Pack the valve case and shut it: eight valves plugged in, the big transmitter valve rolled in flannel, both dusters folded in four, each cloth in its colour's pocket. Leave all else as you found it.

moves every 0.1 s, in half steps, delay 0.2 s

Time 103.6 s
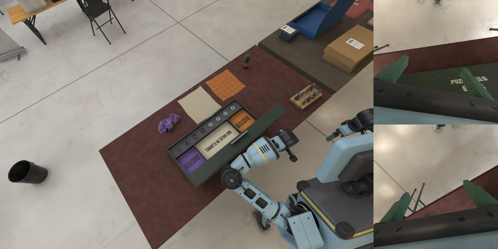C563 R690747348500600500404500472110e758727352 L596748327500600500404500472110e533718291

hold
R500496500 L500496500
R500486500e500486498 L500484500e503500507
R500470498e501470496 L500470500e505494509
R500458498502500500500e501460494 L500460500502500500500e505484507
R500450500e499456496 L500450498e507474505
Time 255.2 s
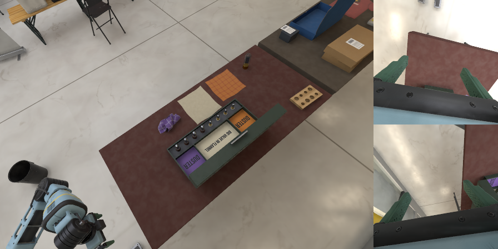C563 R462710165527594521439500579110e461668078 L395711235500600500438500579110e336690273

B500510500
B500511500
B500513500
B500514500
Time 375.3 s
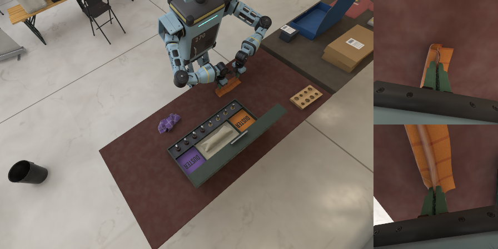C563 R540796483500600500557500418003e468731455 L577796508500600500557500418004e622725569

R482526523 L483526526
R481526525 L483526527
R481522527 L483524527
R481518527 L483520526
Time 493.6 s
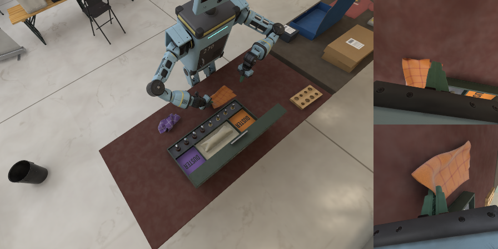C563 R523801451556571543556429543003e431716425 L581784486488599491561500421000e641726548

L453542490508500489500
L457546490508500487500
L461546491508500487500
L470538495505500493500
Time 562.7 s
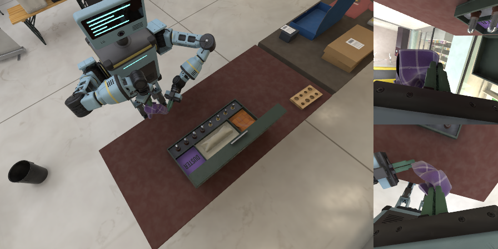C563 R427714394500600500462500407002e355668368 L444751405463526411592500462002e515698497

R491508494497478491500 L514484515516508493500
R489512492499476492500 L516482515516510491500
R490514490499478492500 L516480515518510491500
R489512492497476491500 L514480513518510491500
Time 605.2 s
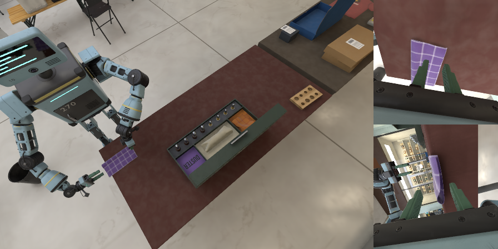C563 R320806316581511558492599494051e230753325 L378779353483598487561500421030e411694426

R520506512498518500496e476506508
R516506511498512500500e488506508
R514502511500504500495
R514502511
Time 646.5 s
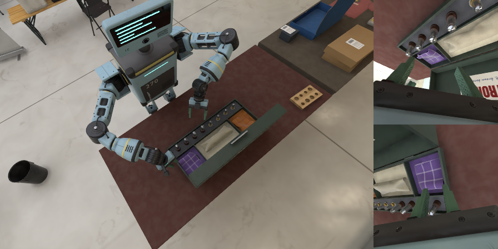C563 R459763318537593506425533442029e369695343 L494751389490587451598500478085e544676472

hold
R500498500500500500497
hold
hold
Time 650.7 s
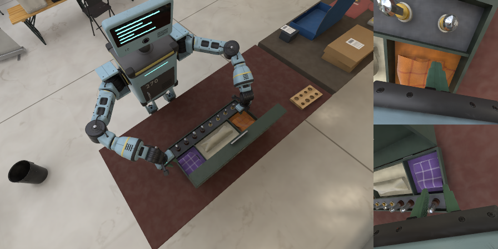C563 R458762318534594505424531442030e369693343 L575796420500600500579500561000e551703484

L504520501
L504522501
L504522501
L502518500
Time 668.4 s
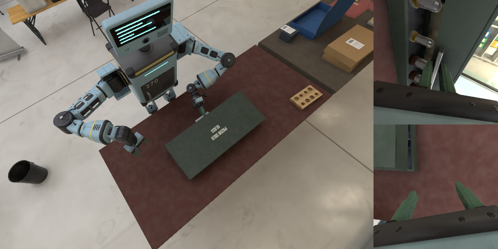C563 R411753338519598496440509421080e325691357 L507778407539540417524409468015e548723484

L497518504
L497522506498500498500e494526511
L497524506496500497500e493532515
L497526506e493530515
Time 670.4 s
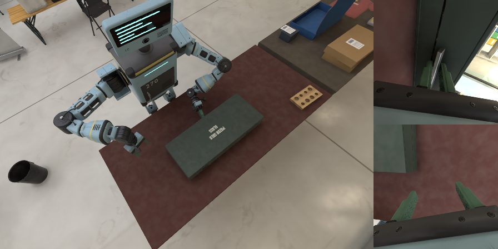C563 R411753338519598496440509421080e325691356 L505793409539534414521406473015e543736487

L502504498
L502506498
L502506498
hold
L502504498
hold
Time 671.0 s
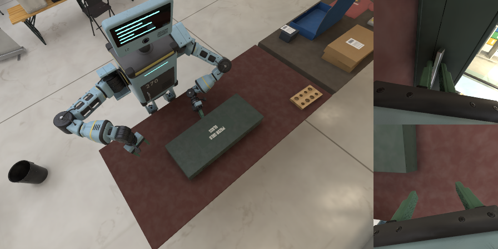C563 R411753339519598496440509421080e325691356 L505793409539534414521406473015e543736487

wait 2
R500500500500500500508 L502504498500500500503
R500500500500500500523 L500504500500500500509
L497502504
R500500498500500500508 L495494507500498500503
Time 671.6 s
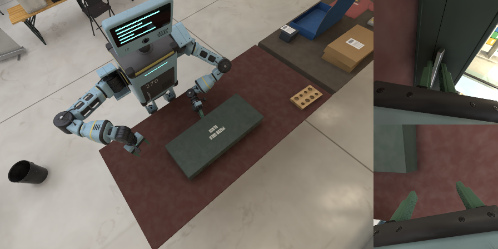C563 R411753339519598496440509421095e325692357 L505794409539534414521406473023e543737487

R500500500 L492498513
L489500516500500500503
L491500519
L491498519502500500520
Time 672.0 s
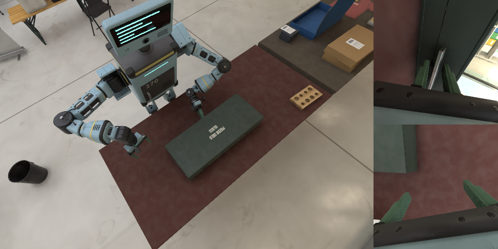C563 R411753338519598496440509421110e325691357 L504793411540533415521406473027e543738487

L489496518509500506500
L489492516516500511520
L492486513516500513500
L494484511514500511511
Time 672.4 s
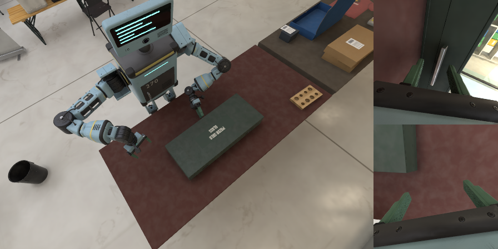C563 R411753339519598496440509421110e325691357 L502793415539537416523407470050e543738489

L495482507512500510500
L497480506510500510510
L497478504511500508500
L497480504511500506505
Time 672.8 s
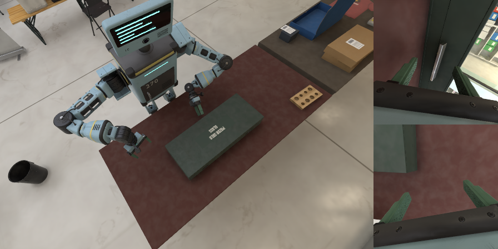C563 R411753339519598496440509421110e325691357 L500790417535549420530413460075e545733491

L498482502507500505500
L500488502505500505500
L500494502
hold
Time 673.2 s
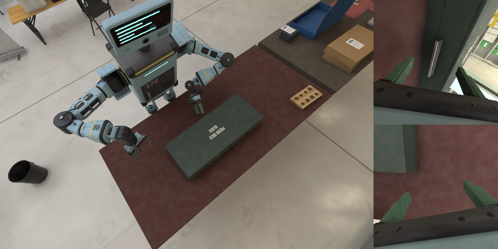C563 R411753338519598496440509421110e325691357 L500785418533556424535418455090e547729492

hold
hold
B497501500
B486501500
B471500500
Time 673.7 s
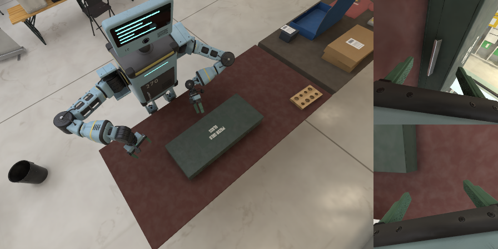C563 R411753339519598496440509421110e325691357 L500784418532558425536419453090e548728492

B458499500
R493496507 B448500500
B442500500
B441500501
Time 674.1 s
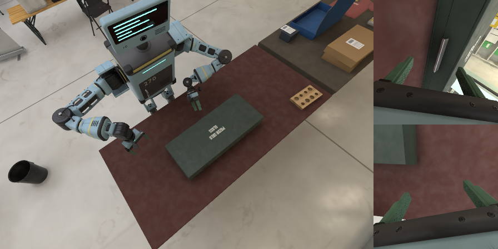C563 R405753347519598496440509421110e319691365 L494785426532558425536419453090e541728501

B447500501
B455500500
B467500500
B482500500
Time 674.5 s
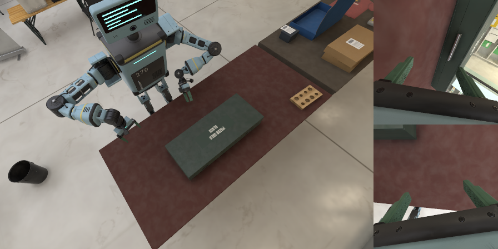C563 R389753367519598496440508421110e304691385 L478784447532557425536419454090e526729521

hold
hold
hold
hold
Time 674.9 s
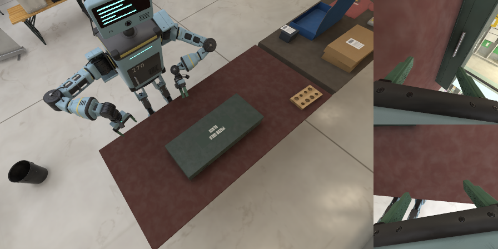C563 R383752375519598496440508421110e298691392 L472784455532557425536419454090e520729528

hold
hold
hold
hold
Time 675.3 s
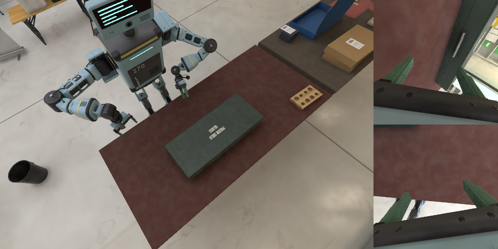C563 R384753374519598496440509421110e298691392 L472784454532557425536419454090e520728528

hold
hold
hold
hold
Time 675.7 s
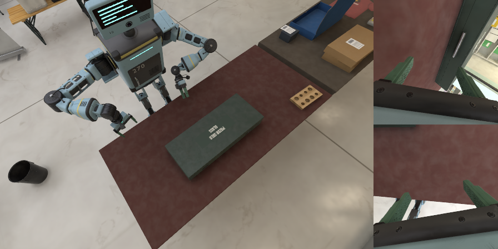C563 R384753374519598496440509421110e298691392 L472784454532557425536419453090e520728528

hold
hold
hold
hold
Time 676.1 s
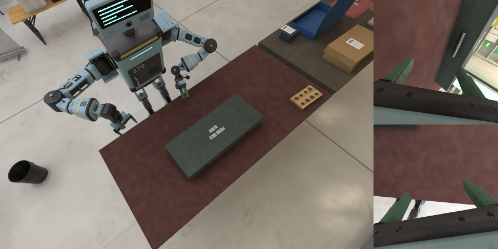C563 R384753374519598496440509421110e298691392 L472784454532557425536419453090e520728528

hold
hold
hold
hold
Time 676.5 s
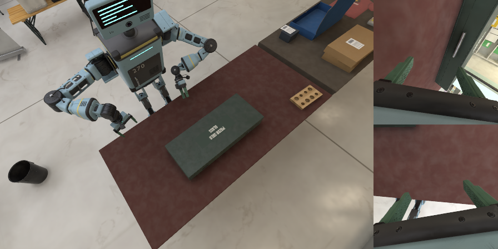C563 R384753374519598496440509421110e298691392 L472784454532557425536419453090e520728528

done
